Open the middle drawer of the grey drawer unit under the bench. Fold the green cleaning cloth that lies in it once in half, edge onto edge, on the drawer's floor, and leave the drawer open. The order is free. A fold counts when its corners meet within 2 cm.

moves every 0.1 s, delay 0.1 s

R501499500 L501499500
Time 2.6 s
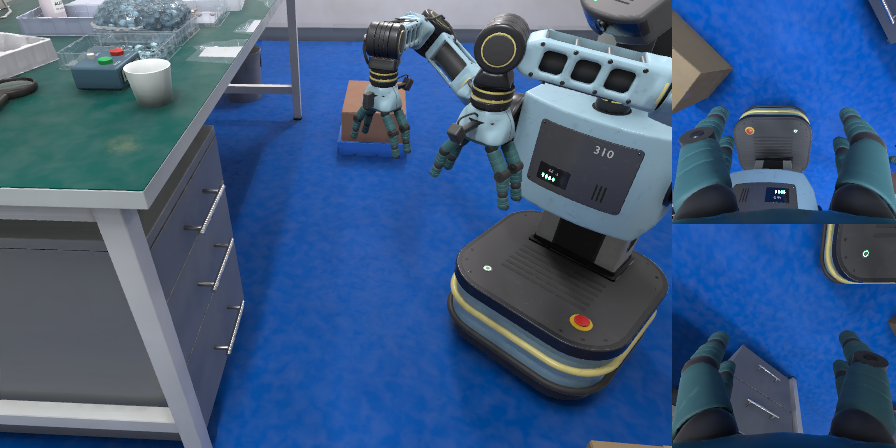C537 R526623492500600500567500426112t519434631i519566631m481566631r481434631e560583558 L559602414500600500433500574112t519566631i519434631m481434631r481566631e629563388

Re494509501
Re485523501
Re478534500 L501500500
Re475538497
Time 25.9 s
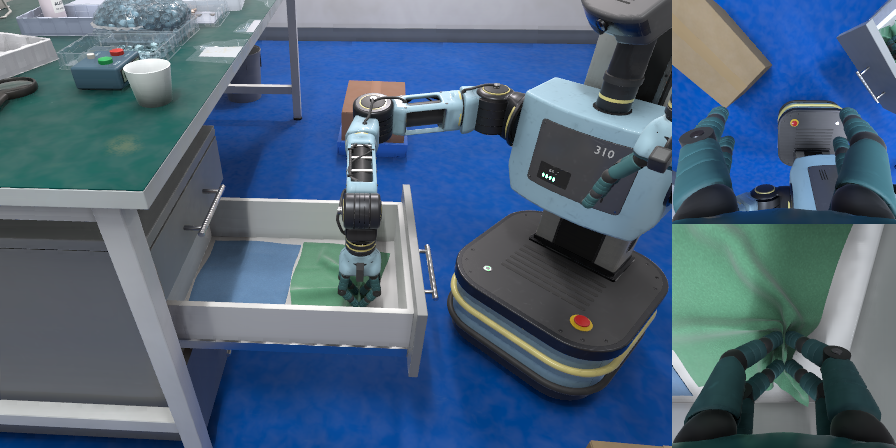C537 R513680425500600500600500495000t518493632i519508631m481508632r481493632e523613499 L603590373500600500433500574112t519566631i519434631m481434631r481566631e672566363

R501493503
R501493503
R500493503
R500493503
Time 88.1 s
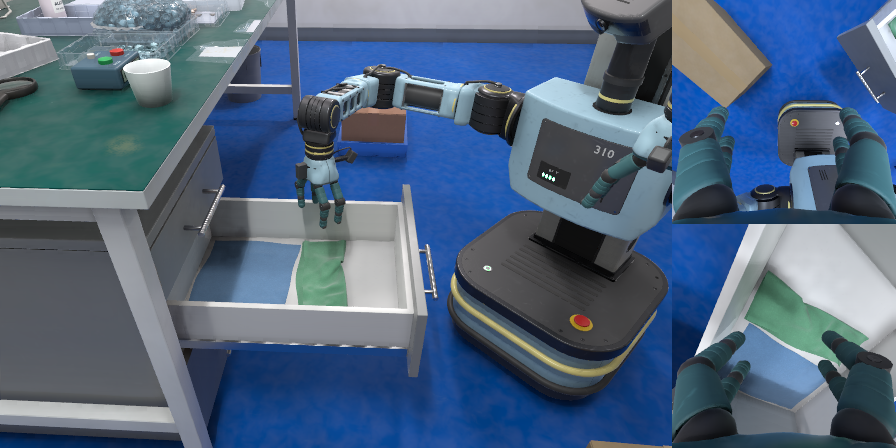C537 R493648461498600493553496415079t518452631i519548631m481548631r481452631e529607532 L603590373500600500433500574112t519566631i519434631m481434631r481566631e672566362

R518447498
R515455499
R512465499
R508477499
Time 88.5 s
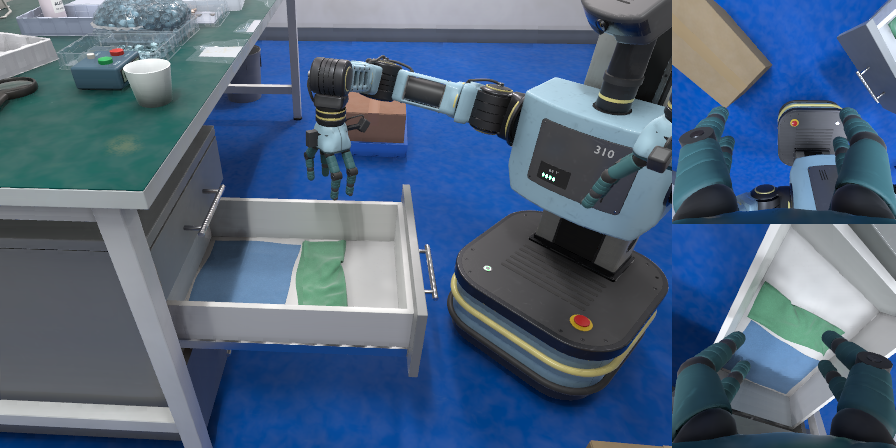C537 R498630460498600493553496415079t518452631i519548631m481548631r481452631e528602530 L603590373500600500433500574112t519566631i519434631m481434631r481566631e672566362

R505487499
hold
R502497500
hold
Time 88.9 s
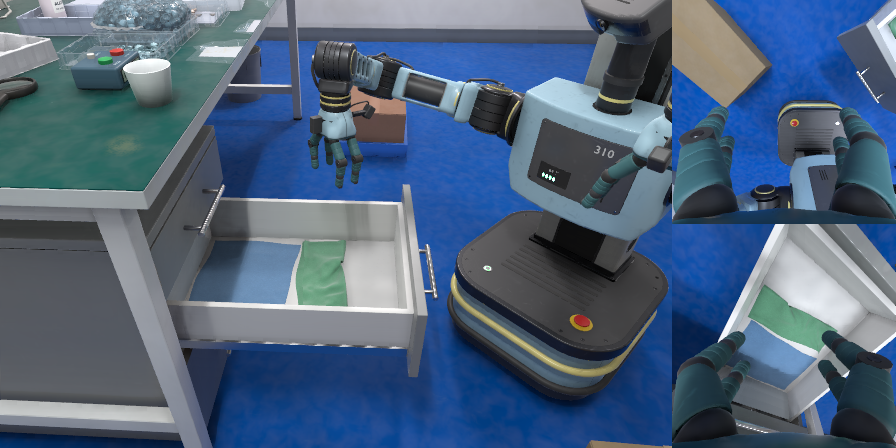C537 R500624460498600494553496415079t518452631i519548631m481548631r481452631e528600528 L603590373500600500433500574112t519566631i519434631m481434631r481566631e672566362

hold
hold
hold
hold
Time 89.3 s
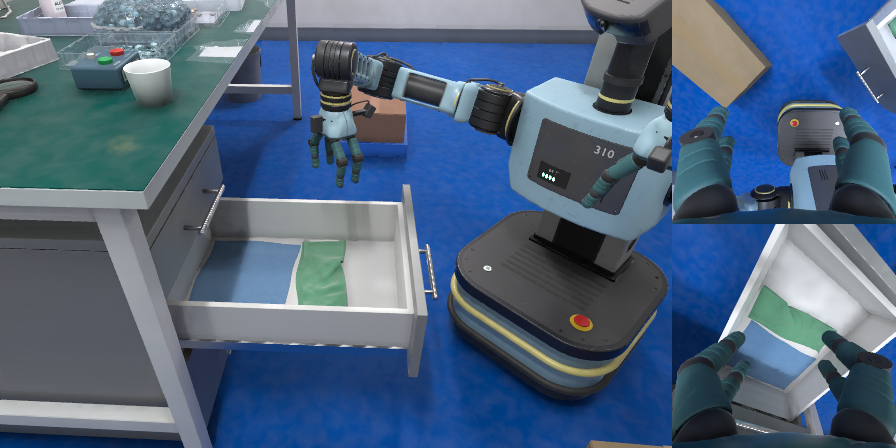C537 R501624460498600494553496415079t518452631i519548631m481548631r481452631e528600528 L603590373500600500433500574112t519566631i519434631m481434631r481566631e672566362

hold
hold
hold
hold
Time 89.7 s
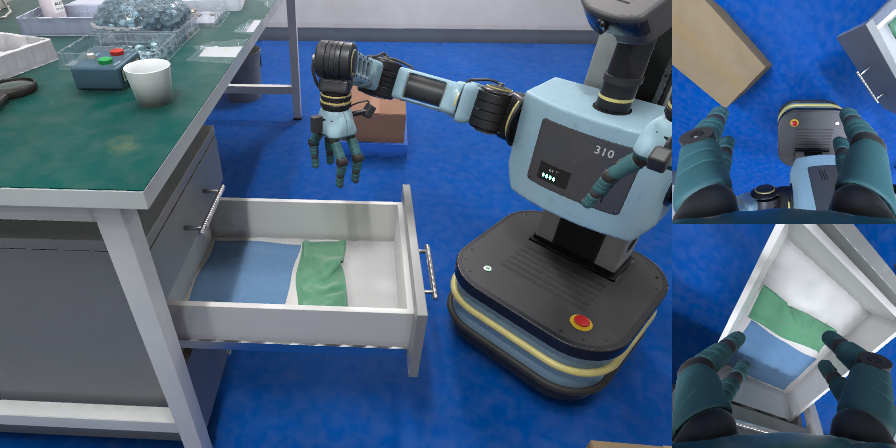C537 R501624460498600494553496415079t518452631i519548631m481548631r481452631e528600528 L603590373500600500433500574112t519566631i519434631m481434631r481566631e672566362

done
